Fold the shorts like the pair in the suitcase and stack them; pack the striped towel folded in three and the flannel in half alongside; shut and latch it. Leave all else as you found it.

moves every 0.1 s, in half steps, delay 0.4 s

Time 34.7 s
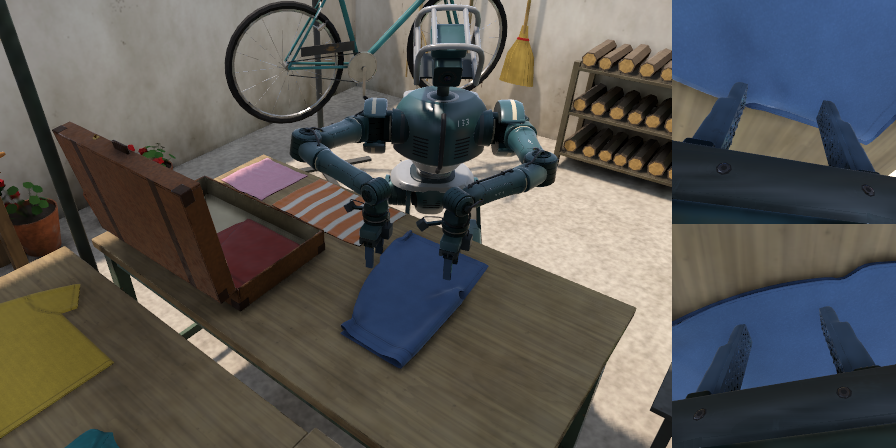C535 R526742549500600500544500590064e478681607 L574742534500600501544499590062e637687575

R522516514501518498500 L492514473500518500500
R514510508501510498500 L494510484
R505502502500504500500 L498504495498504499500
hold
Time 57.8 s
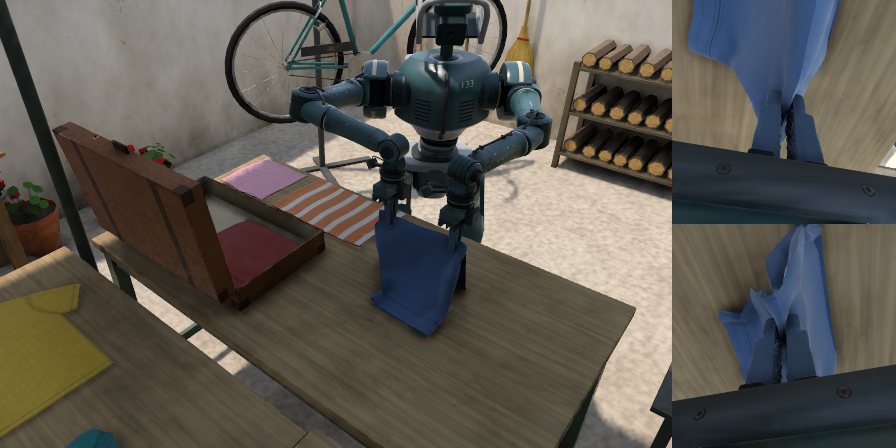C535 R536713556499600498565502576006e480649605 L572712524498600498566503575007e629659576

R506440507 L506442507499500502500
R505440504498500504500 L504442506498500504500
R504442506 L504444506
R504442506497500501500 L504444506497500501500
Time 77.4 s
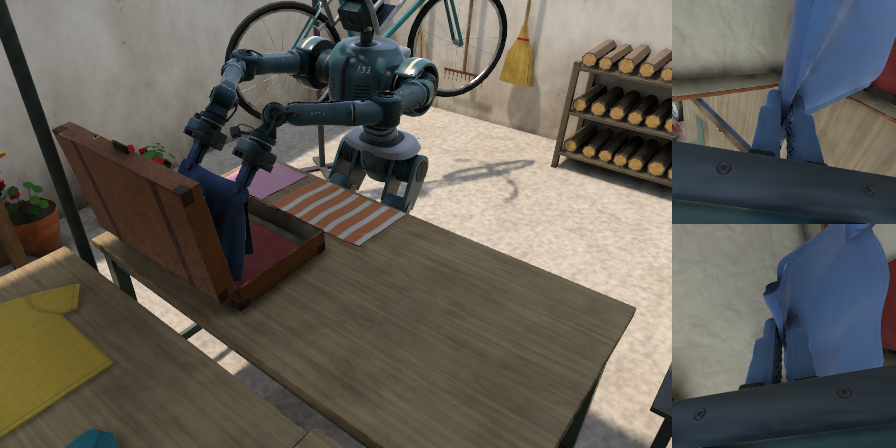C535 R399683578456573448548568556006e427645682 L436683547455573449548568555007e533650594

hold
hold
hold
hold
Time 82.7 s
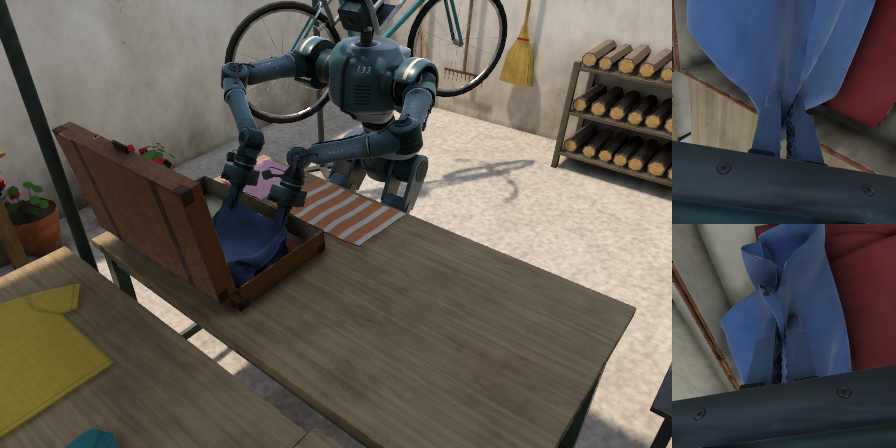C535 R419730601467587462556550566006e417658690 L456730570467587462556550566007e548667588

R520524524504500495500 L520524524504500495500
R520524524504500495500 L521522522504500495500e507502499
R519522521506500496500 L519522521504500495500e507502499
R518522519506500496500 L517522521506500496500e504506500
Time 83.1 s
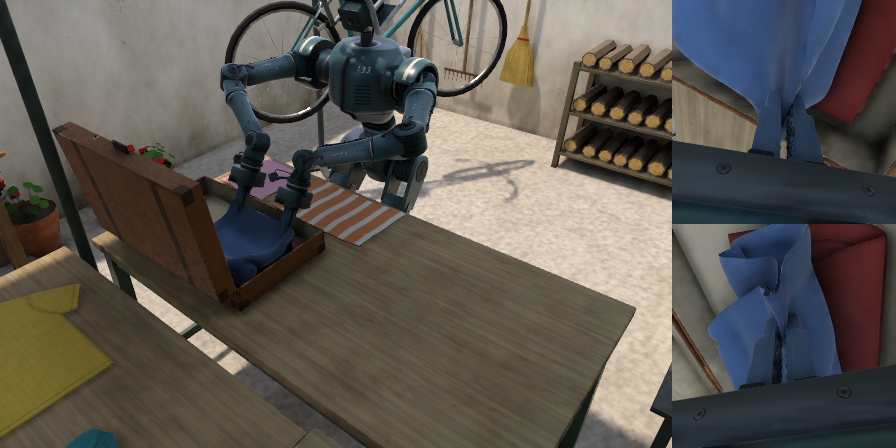C535 R424735606468588463557548566006e416660692 L460735575468587463557548566007e551669588

R516520518504500495500 L516522518e504506500
R514518517504500495500 L514518517503500497500e504506500
R513518516504500495500 L514516517504500495500
R513516515503500497500 L513516515504500495500
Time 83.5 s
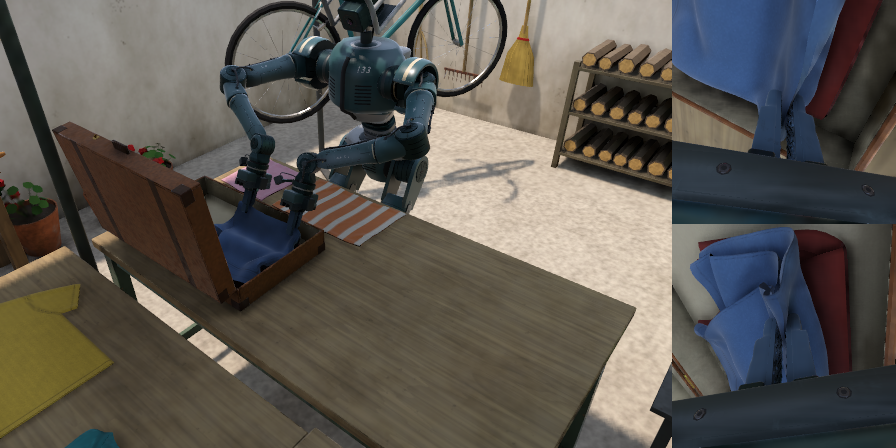C535 R428740611471589466558545568006e415662693 L464740580471589466559545568007e552670587

R512514512503498497500 L512514512503500497500
R506508507 L508508508
R501504503
hold
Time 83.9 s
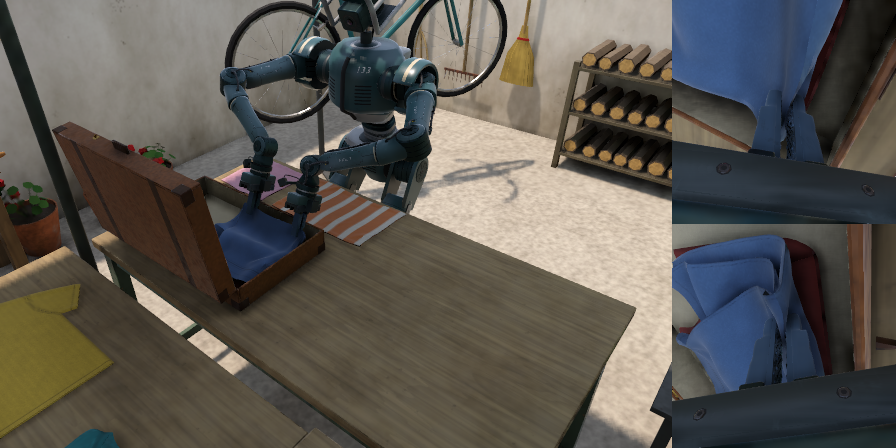C535 R431744615474591469560541569006e414664694 L467744584473591469560541569007e553671587

hold
R500502500506502496500 L499504497507500494500
R498506499513502490500 L499508497511500490500
R497512497517500486500 L499510497515500485500
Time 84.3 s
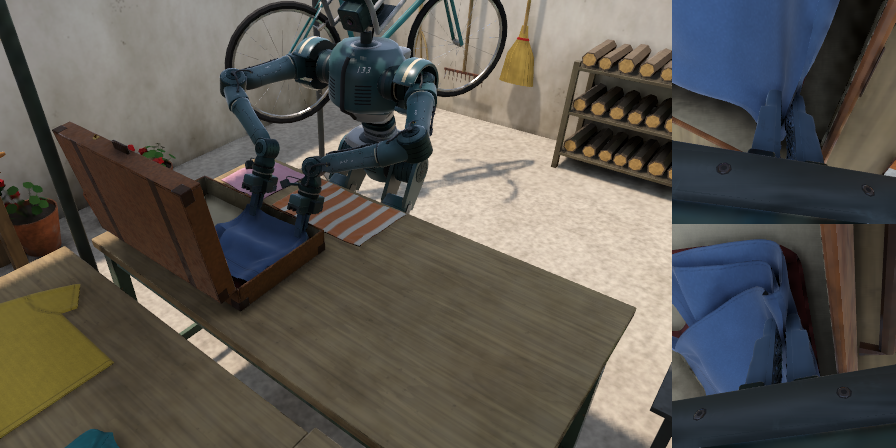C535 R433746617475592470560539570006e414665694 L469746586474592470560539570007e554672587

R499514497518498484500 L498512499519500482500
R498512499517500486500e511506485 L499512497518498484500
R498508499515500487500e510504487 L498510499516500489500
L498506499509500495500
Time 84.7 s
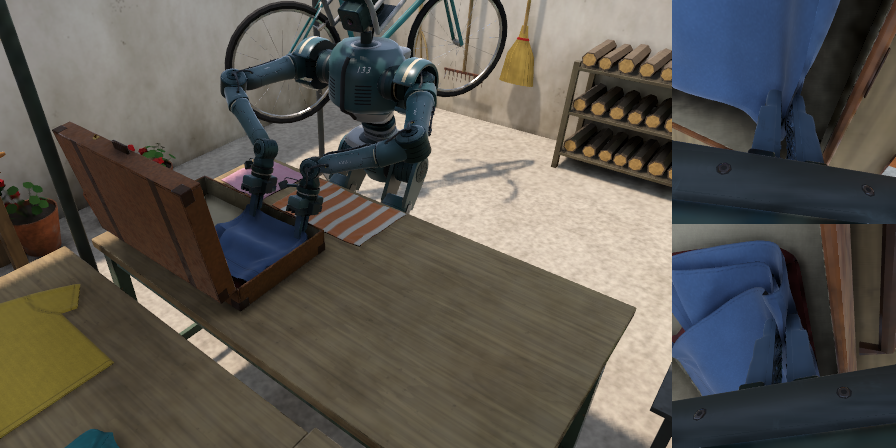C535 R432746617478594474561534571006e415665693 L469747585478594474561534571007e552672588

hold
L501504498
L501504498
hold
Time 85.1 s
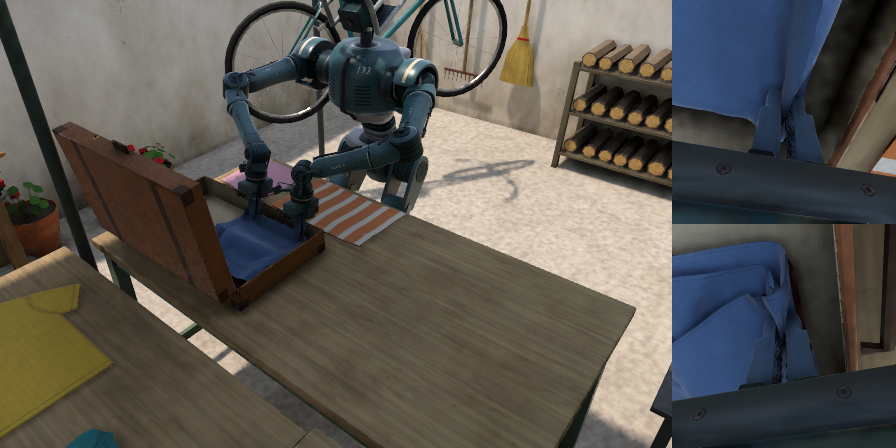C535 R432749616488598486564518575006e417667690 L468749585488598486564518575007e548673589

hold
R497502497503500497505 L499504497502500496505
R495502496506500496519 L497504497504500495518
R497500497507500494500 L496502494507500494500
R499496497507500494506 L497496497507500494509
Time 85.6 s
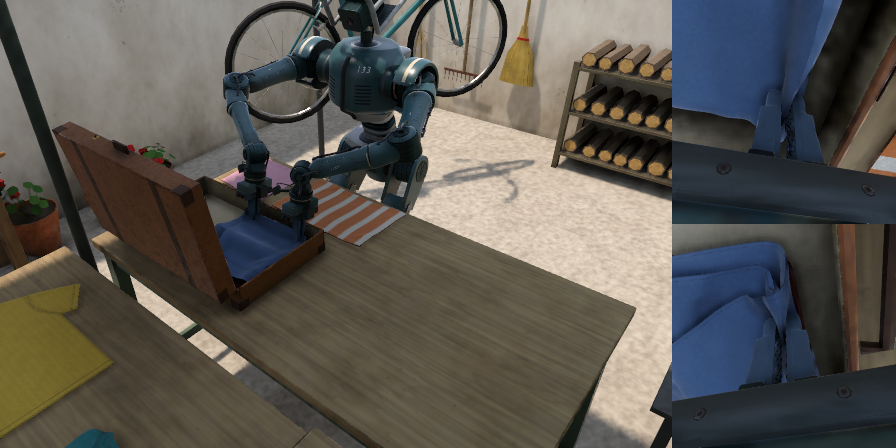C535 R432749616489598487564517575006e417667690 L468749585489599488564517575007e547673589

R501488498506500496500 L498486499
R500478500503500497500 L498478499503500499500
R500464500 L500464500501500498500
R499452502501500498503 L502452501501500498500
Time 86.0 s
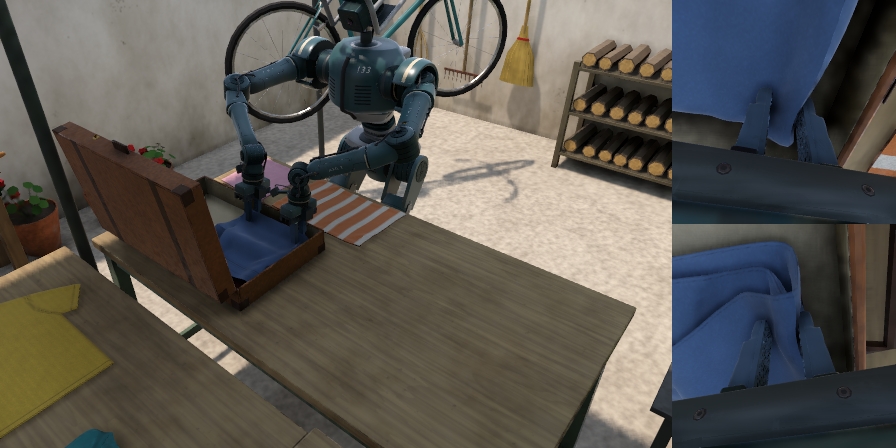C535 R431749616491599490564513575025e418668689 L468749584492599491565512575025e545674590

R501446503 L502446501
R502448501503500499503 L502448501503500499506e502470496
R505452504 L504452506
R508456508503500499503 L507458509502500496503
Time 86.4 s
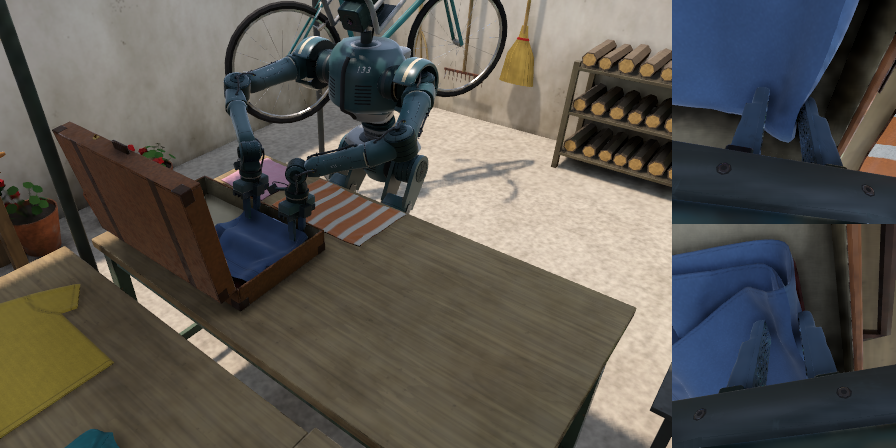C535 R432744615494600493565510576026e418666689 L468744584494600493565509576027e545672589

R510460513 L510460511
R513464515502500496503 L511464514503500499500
R513468515 L513468515
R513472515503500499500 L513472516503500499504
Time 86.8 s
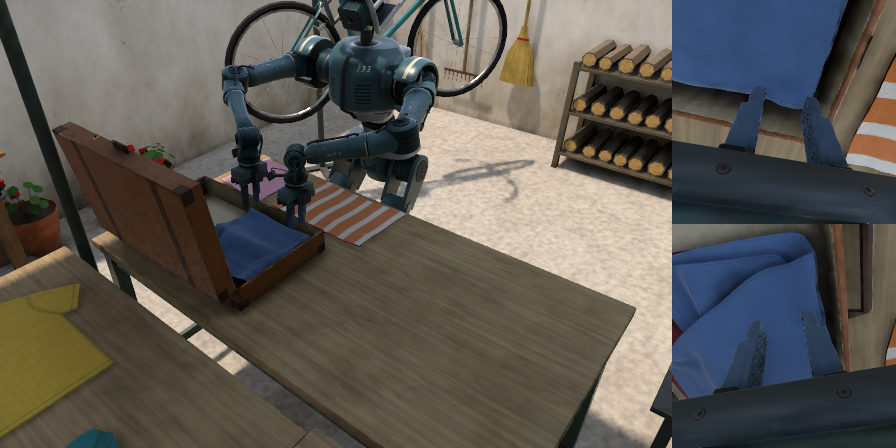C535 R432733616495600494565508576032e417660690 L468733585494600494565508576033e546666589

R513476516 L513476516
R513480515 L511478514501500498500
R507486509 L508486508
R501494503501500498503 L503496503
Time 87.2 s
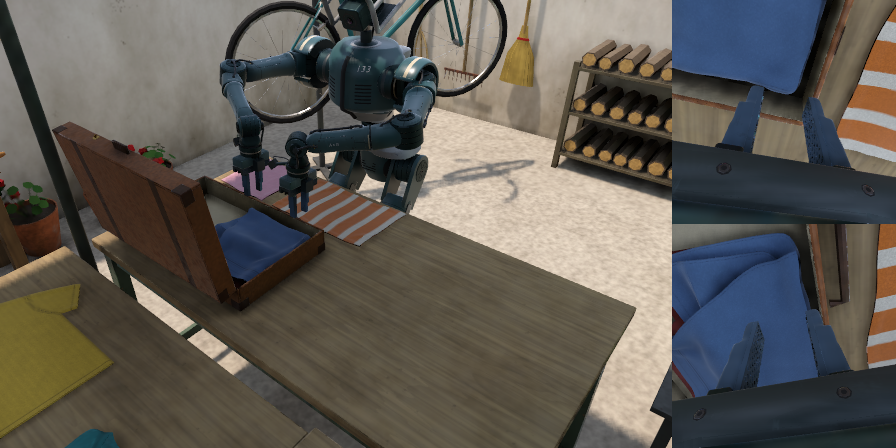C535 R434725619496600495565506576038e415655692 L471725588495600495565507576036e548662588

hold
R500502500
hold
hold
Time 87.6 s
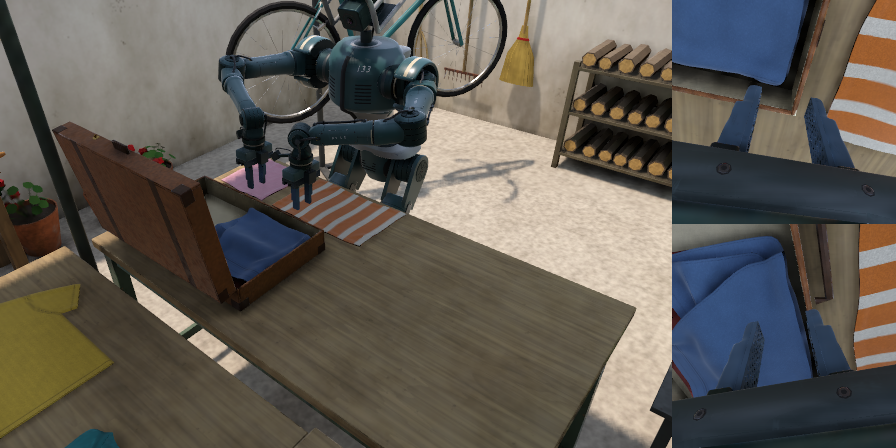C535 R437721622496600496565506576038e415653694 L473721590496600496565505576040e550660587

hold
B498502502
B491508508
B482516515
B473523522
B468528527
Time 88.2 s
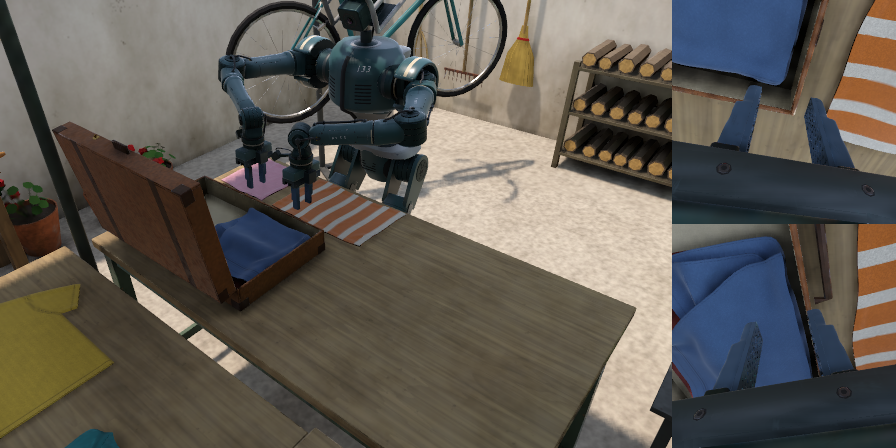C535 R437721622497600496565505576041e415653694 L473721591497600496565505576040e550660587

B466530529
B468528528
B473523523
B481517517
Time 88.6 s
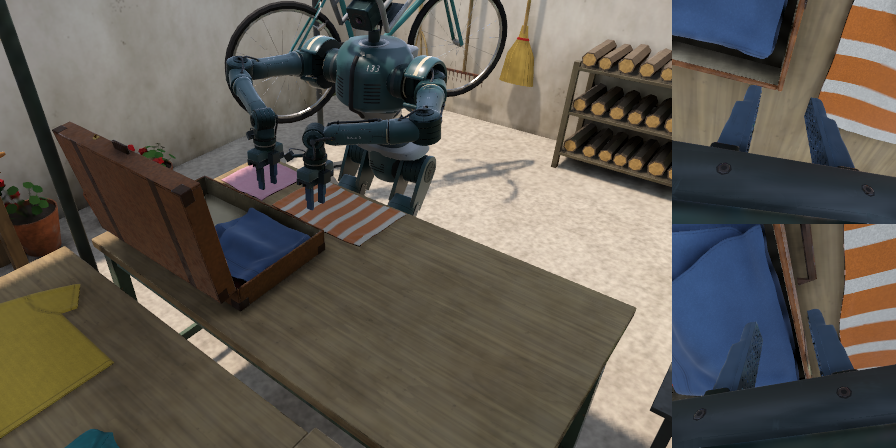C535 R449721619497600496562505578041e424653691 L487721590497600496562505578040e564660590

R496502498500500500500 B490509509
hold
hold
hold
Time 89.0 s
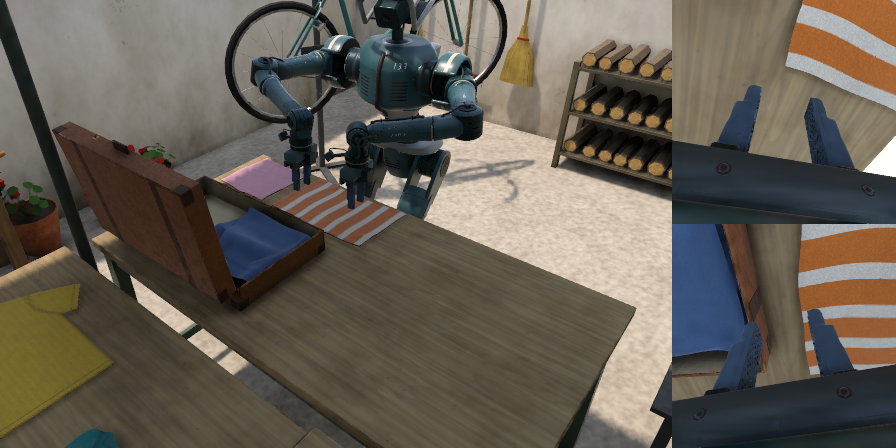C535 R475721616497600496555505583041e444653685 L515721590497600496555505583040e592660596

hold
hold
hold
R500500500500498500500 L502500501500498500500
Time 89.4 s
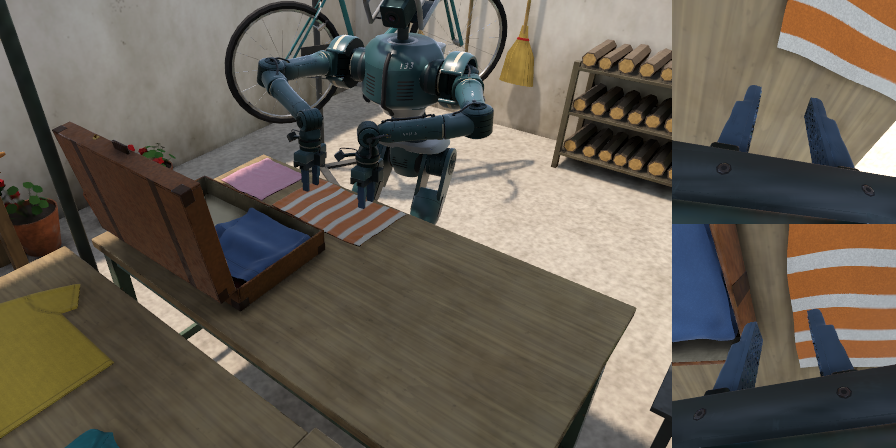C535 R479721616497600496554505584041e448653684 L520721590497600496554505584040e597660597

R502504495500492500500 L513504510500492500500
R506508492502486501500 L524508521500486500500
R508510491503482499500 L530510526503480499500
R509508489503480499500 L530510526503480499500
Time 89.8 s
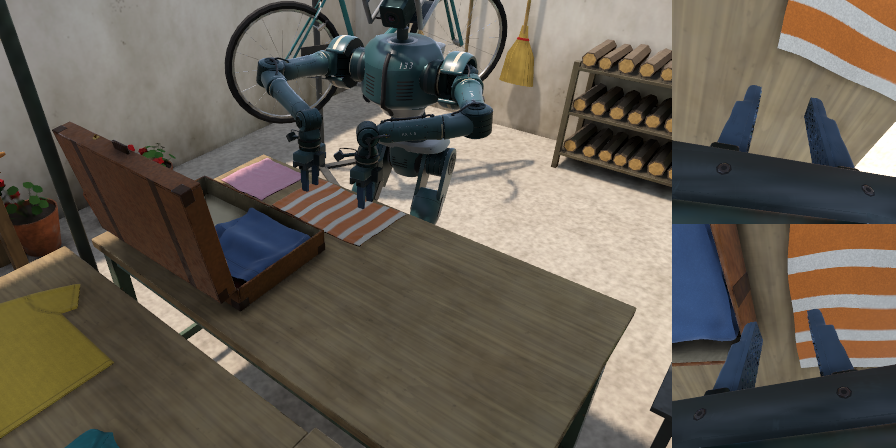C535 R479721616497600496554505584041e448653684 L520721590497600496554505584040e597660597

R509510489500478500500 L530510526503478499500
R512512488500476500500 L531510529503476499500
R512514488503474499500 L533512530503476499500
R515514487503474499500 L535516530503474499500
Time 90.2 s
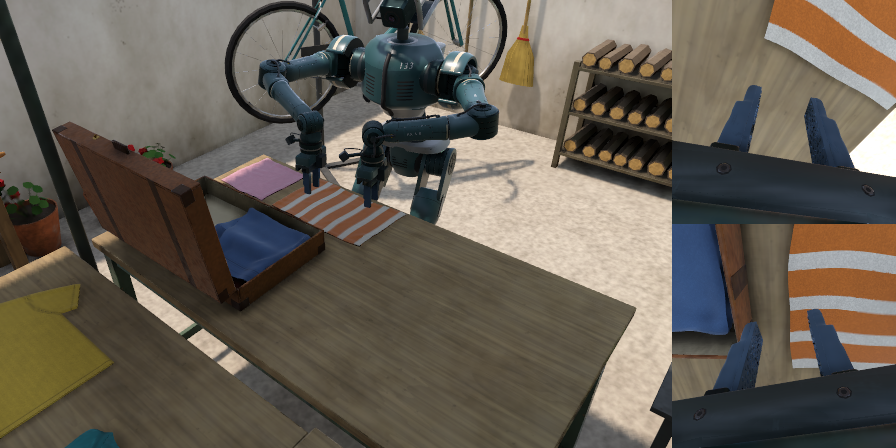C535 R481722614498600497544504590041e449654682 L525723594498600496544504590040e601661597

R520516485502472501500 L534518532503472499500
R521518483502470501500 L533518534503470499500
R522520484503468499500 L531518533503468499500e525500502
R523520482503468499500 L529520532503468499500e523504503
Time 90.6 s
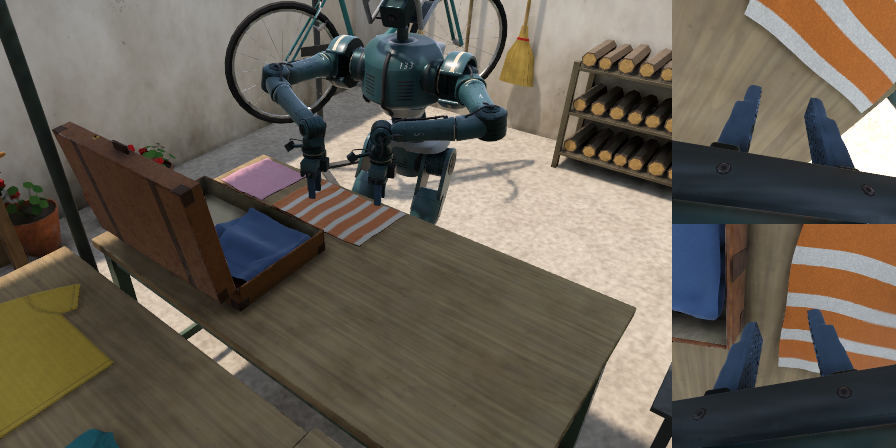C535 R483725611499600498527502596041e452656680 L532725600499600497528503596040e607662597

R526522481502466501500 L528520532502466501500e520510504
R527522479499466502500 L524522530502466501500
R530526480499466502500 L522526529500466500500
R532524481498466504500 L518524528499466502500
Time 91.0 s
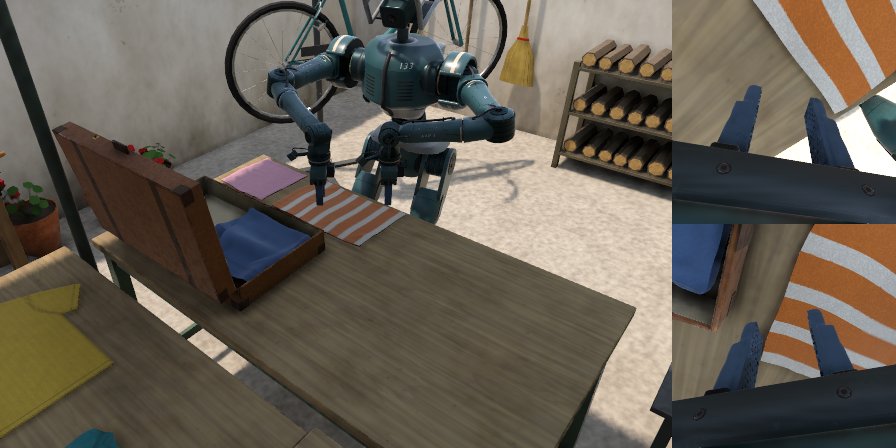C535 R488729608500600499505501600041e456659675 L539729607500600499505501600040e613664598

R536526483498466504500 L518526528499466502500
R536524483498468504500 L517526525499466502500
R538526484498468504500 L513526525499468502500
R539526484497470503500 L512524523499470502500
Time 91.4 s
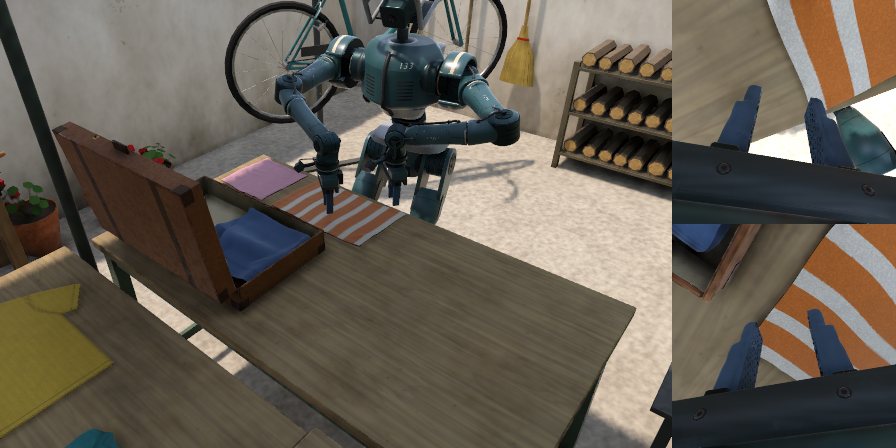C535 R494734603499600500479500598041e463663671 L544734614499600499480501598040e617666598

R541524487497472501500 L511524520499472502500
R538524488499474502500 L507524518499472502500
R536522487498474504500 L505524518499474502500
R536522487498476504500 L503522514499476502500
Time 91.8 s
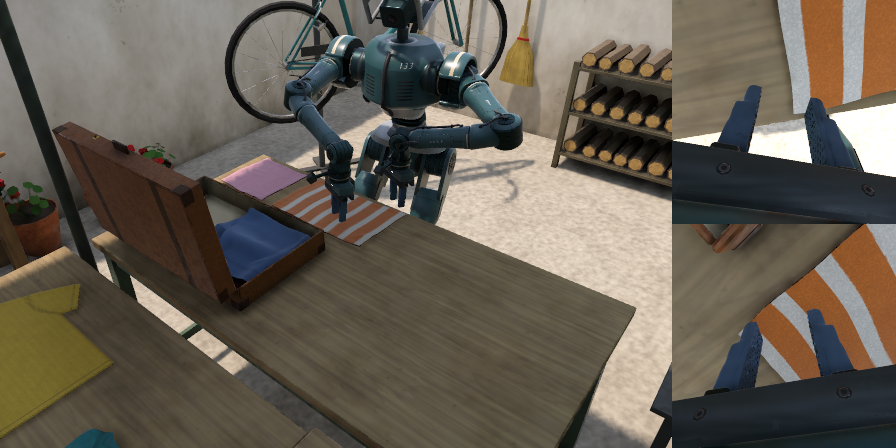C535 R502739600497600498456500590041e470666667 L547739619498600498456501590040e619670599

R533520488499478502500 L503520512499478502500e497508501
R533520490499478502500 L502520512499480502500
R532520492497480501500 L500518511499482502500
R532518492497482501500 L498518510500482500500
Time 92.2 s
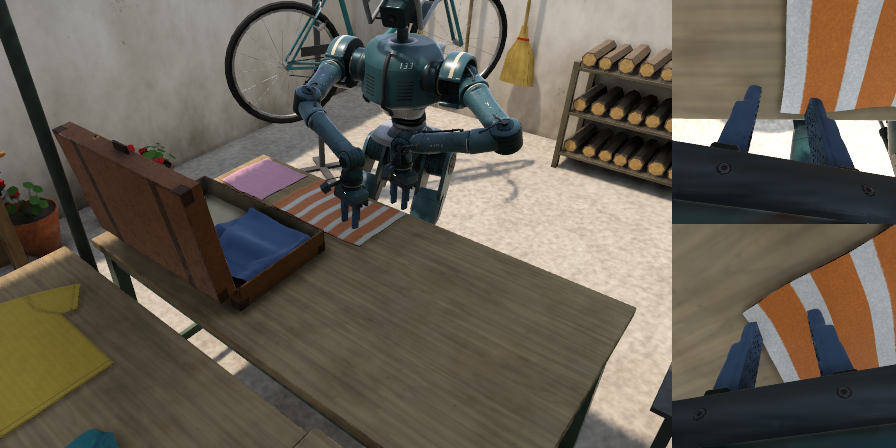C535 R510745597495600496439500579041e477669663 L549745623497600497439501579040e620674600

R518510495499490502500 L499510506500488500500
R507504499
hold
hold
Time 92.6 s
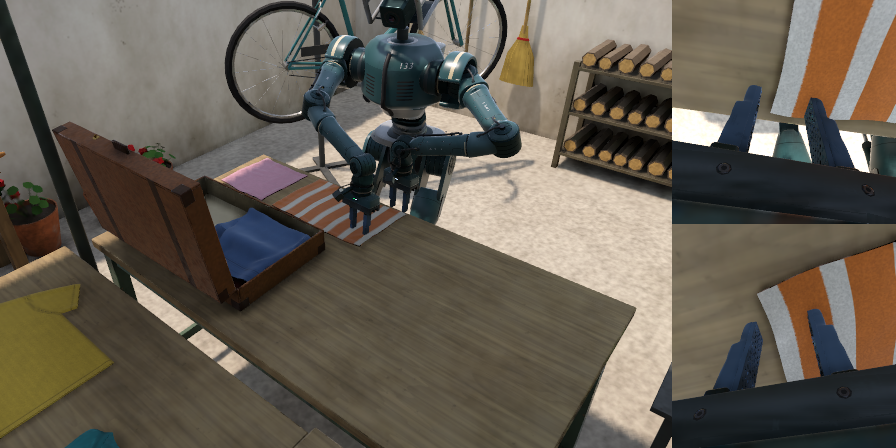C535 R517749595495600494427500569041e484673662 L549749626497600496428500569040e619676600

R497504503 L495504502
R491508505 L491508505
R488512508 L488514508
R488516508 L488516508
R491522505 L493520506500502500500
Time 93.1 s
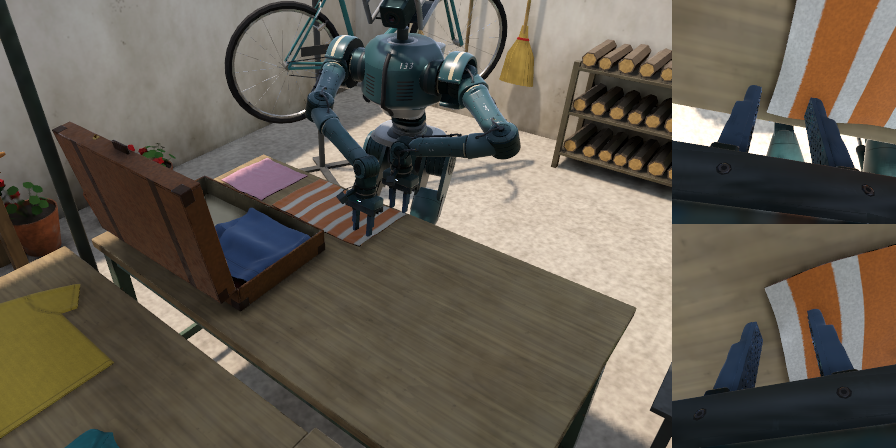C535 R519750595495600494425500567041e487673661 L549750626497600496425500566040e619678601

R497524503 L497524503
R500524500 L499524502
R500524500 L500522500
R500520500 L500520500
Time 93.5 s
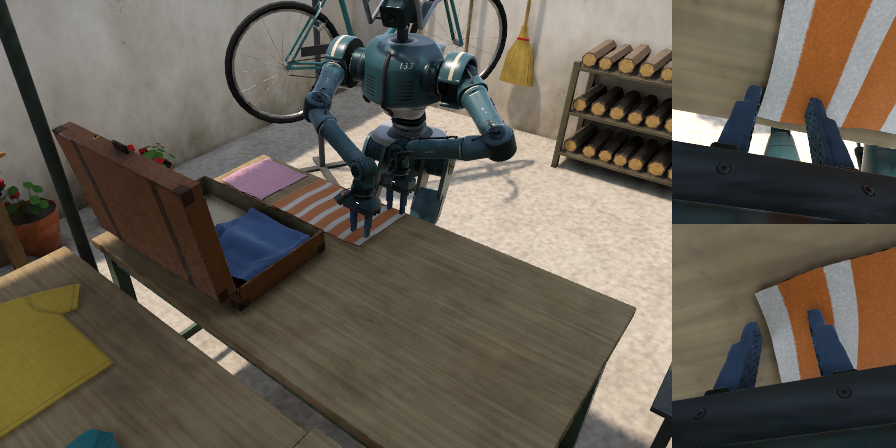C535 R517752596495600494425500567041e485674662 L546752628497600496425500566040e616680600

R500514500500500500497 L500514500
R500512500 L500512500
hold
hold
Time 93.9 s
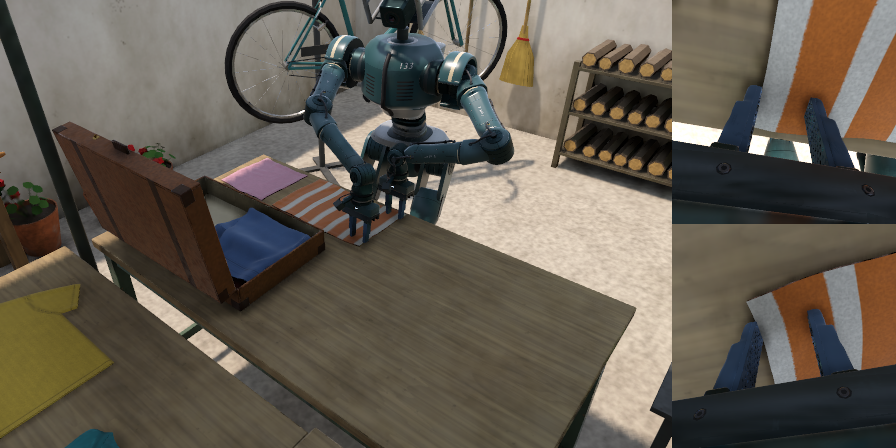C535 R516757596495600494425500567041e486678662 L546757628497600496426500567040e615682601

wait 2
R499512502498500499496 L499512502500500500495
R497512503499500497490 L497512503500500500490
R496512505501500498500 L497512503
R497512503500500500495 L500512500499498497494
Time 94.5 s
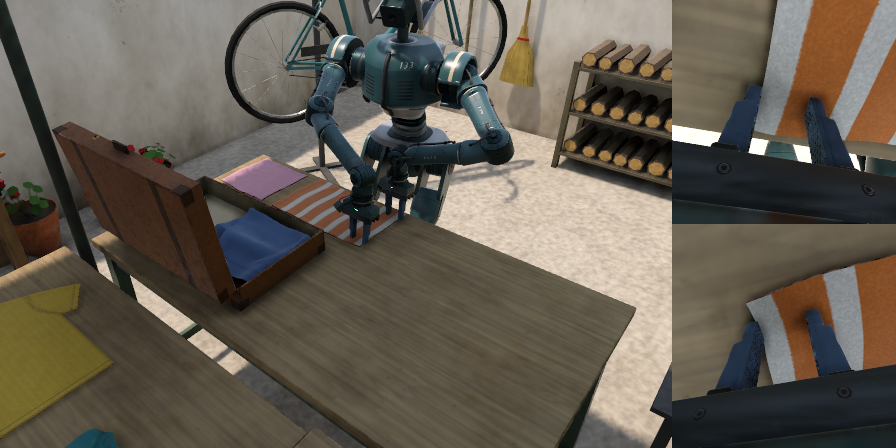C535 R516758596494600494425500567039e487678662 L546758628496600496426500567039e615683601

R496512505500500500500 L499512502
R496512505501500498494 L499512502501500498495
R494512504 L497512503
R497512503500500500495 L499512502501500498495
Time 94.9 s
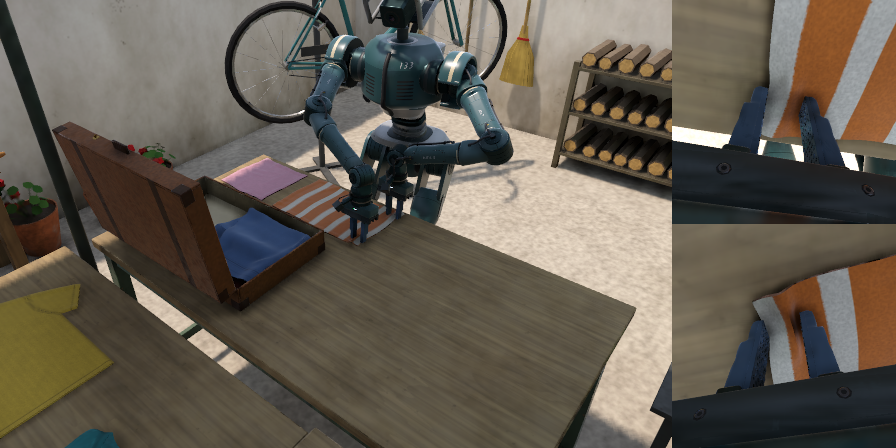C535 R516758597495600494425500567029e485678662 L545758629496600496426499567030e614683601

R494512504 L497512503
R494512504500500500495 L499512502498500499495
R493512506 L497512503
R493512506500500500497 L499512502501498498496
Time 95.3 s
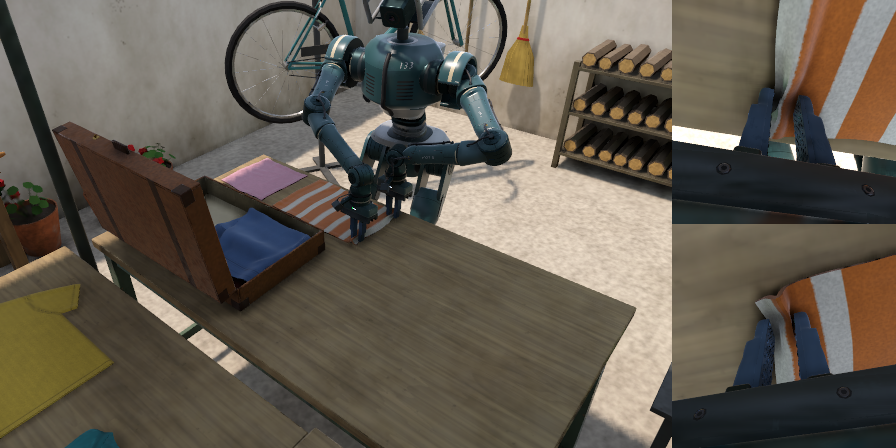C535 R515758597495600494425500566019e484678663 L544758629496600496426499567019e613683601

R493512506 L497512503
R493512506 L497512503
R491512507 L496512505
R491512507
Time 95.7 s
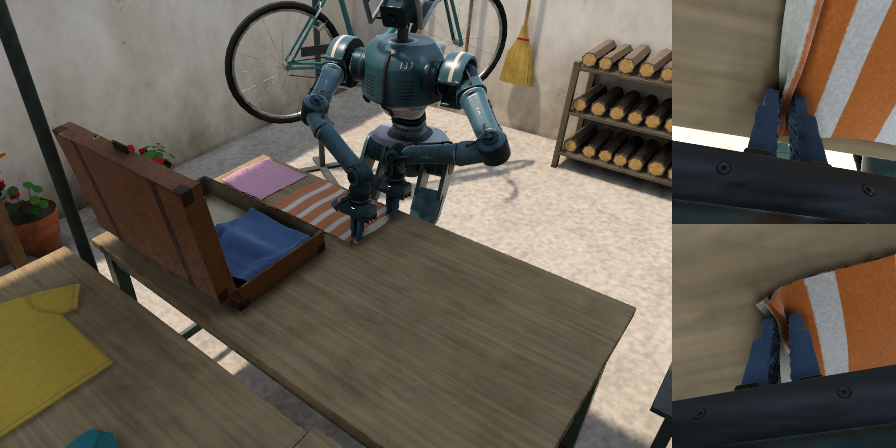C535 R514758598495600493425501566010e483677663 L544758630496600496426500567011e612684601

L498512504
hold
hold
R494500504501500498500 L498500504501502498500
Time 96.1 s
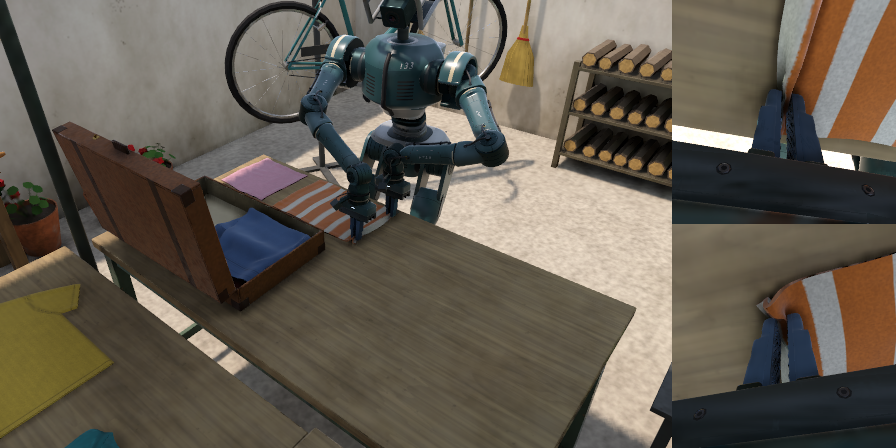C535 R514758599495600493425501566008e481677663 L543758631496600496425500567007e611684601

R491486505 L496488505499502497500
R491476505499500497500 L493478506497500497500e483486495
R493470506497500497500 L494470504495498496490
R495468507495500496500 L493470506495500496500
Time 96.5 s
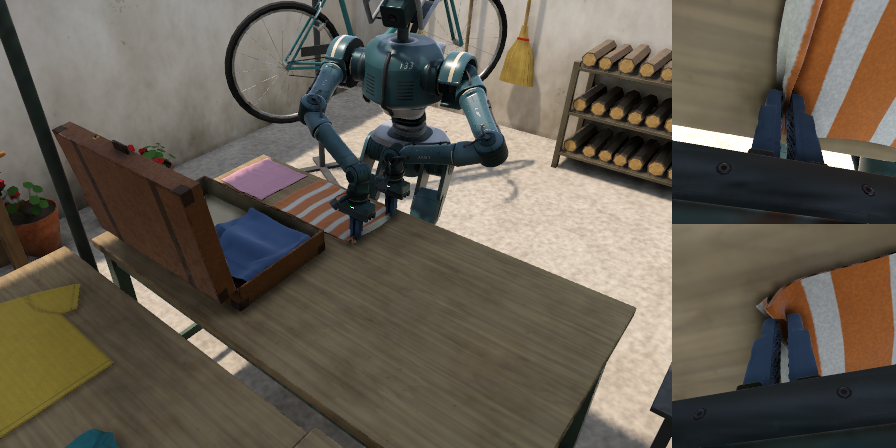C535 R513758599495600493425501566008e481677664 L543758631497600496425500567007e611684601

R492470508495500496500 L491470507497500497500
R490470509495500496500 L490470509497500497500
R488472508495500496500 L487472510496500494500
R486472511496500494500 L484472511494500493500
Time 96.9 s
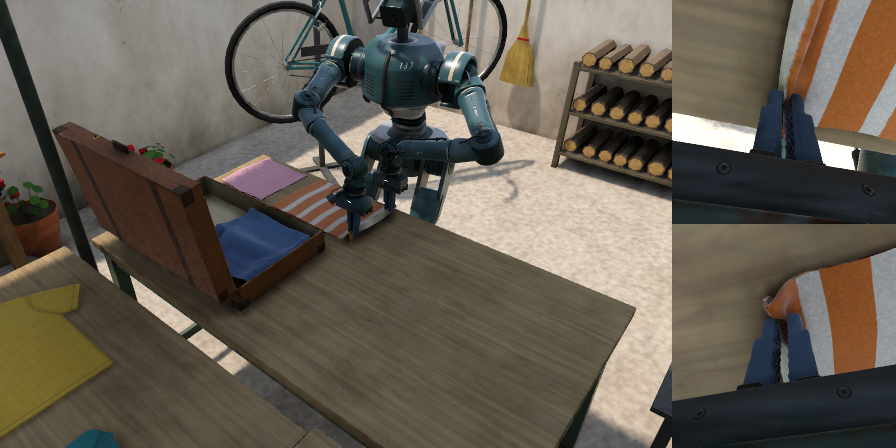C535 R512753600498600492425504566008e476674665 L542753632499600494426504567005e607682600

R483470514494500493500 L481472514492500492500
R478470521492500492500 L479472519492500492500
R473472523493500491500 L473472523491500490500
R469476526493500491500 L469474526491500490500
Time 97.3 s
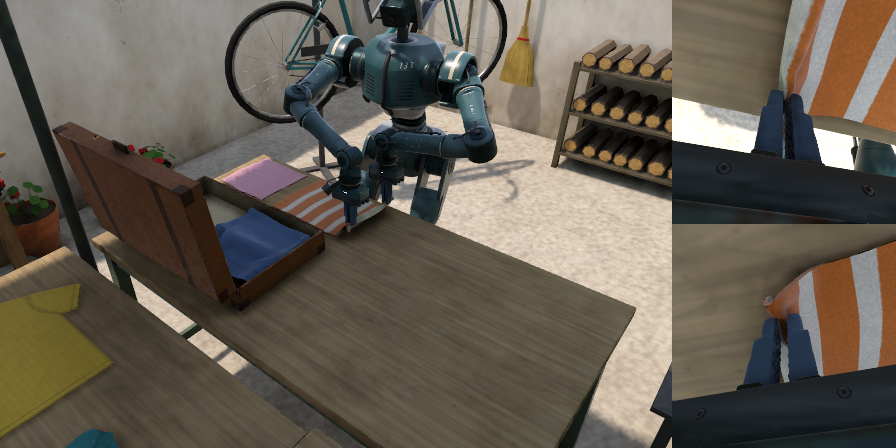C535 R510747602501599488425509566008e469670667 L539746634503600491426508567004e602680599

R466482527493500491500 L468480528491500490500
R466490529493500491500 L468490528491500492500e432494516
R466496529491500490500 L466498529491500492500e429494522
R466504529491500490500 L466504529491500490500e428488525
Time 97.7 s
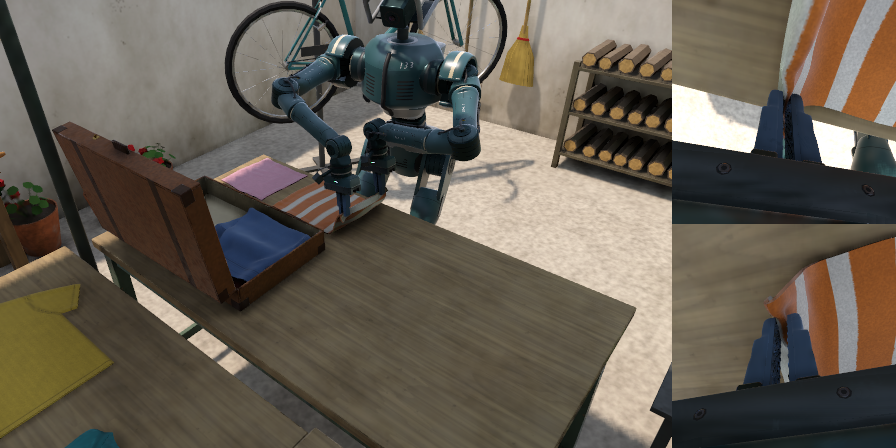C535 R505740606507598483426517566008e459666673 L534740638509599485427516566004e591678600

R466510529491500492500 L465510531491500490500e426480529
R466516529492500492500 L466514529491500490500e431486533
R468516528493500491500 L469514526491500492500
R472516525493500491500 L473516523492500492500e448496534
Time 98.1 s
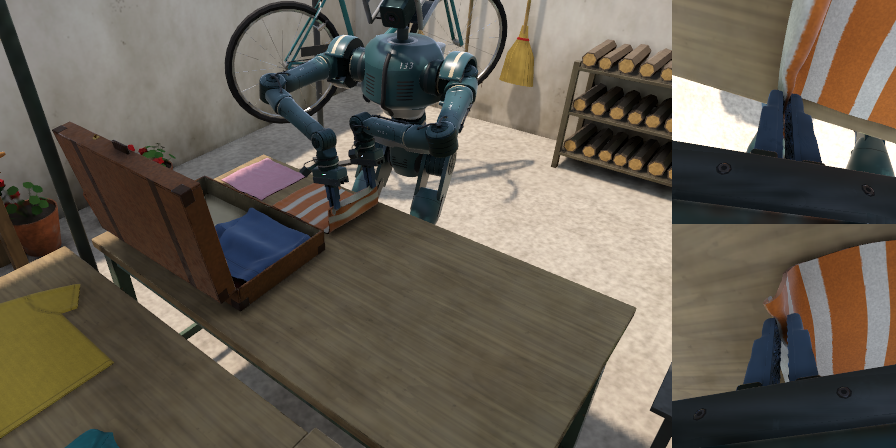C535 R497738613514596477428526564008e448666683 L527738644515597479428525565004e575677604

R475518522492500492500 L475518522494500493500e451486533
R479520519495500496500 L477518518494500493500
R479522517497500497500 L479520517
R482524516497500497500 L483522514497500497500
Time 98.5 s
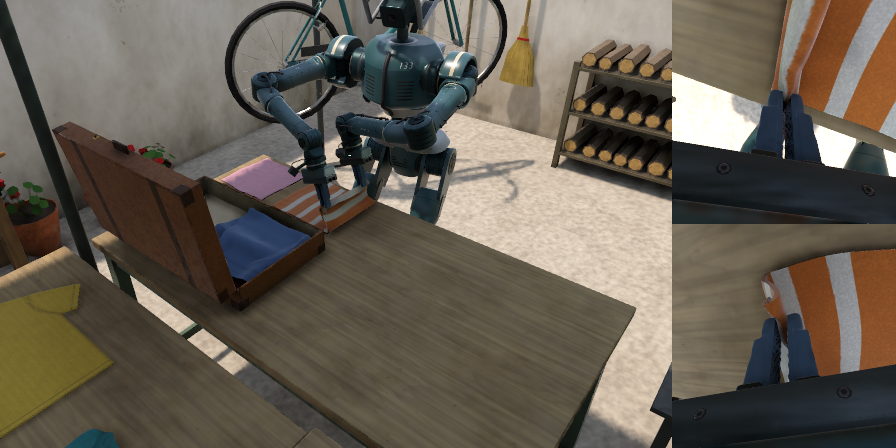C535 R490741619521594471430535563008e440668694 L520741650522594473430535563004e561675611

R483524514497500497500 L485524513
R485524513497500497500 L485526513496500498500
R486526511497500497500 L488526512497500497500
R487526510 L489526510497500497500
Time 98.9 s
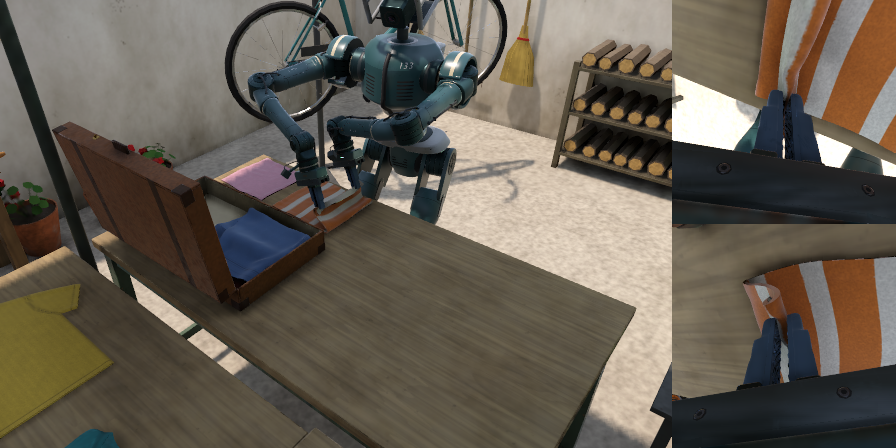C535 R486745623524592468432539561008e437671701 L515745654526592470432539561004e552674618

R490524509499500497500 L490524509497500497500
R494514504e498500505 L494514504
R497506501498500499500 L497504501
hold
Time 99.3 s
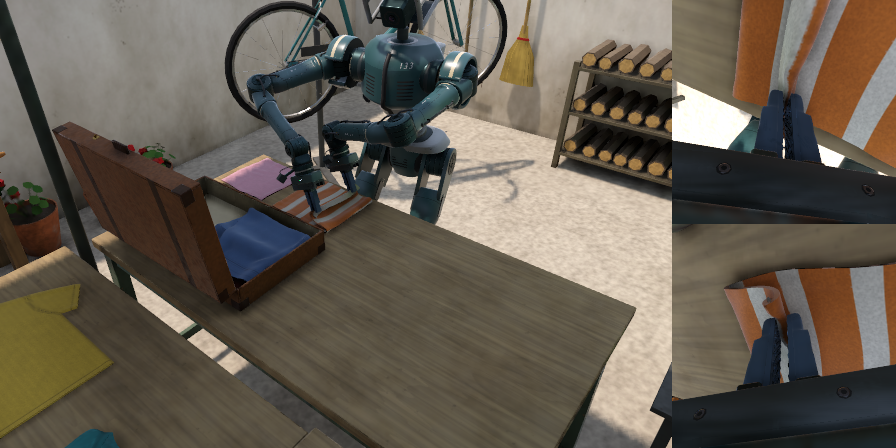C535 R483751625526590466433543560008e435674706 L512751657528591468433542560004e548678622

hold
hold
R499498502502500501504 L500498500499500502510
R499494502501500503518 L500496500501500503522
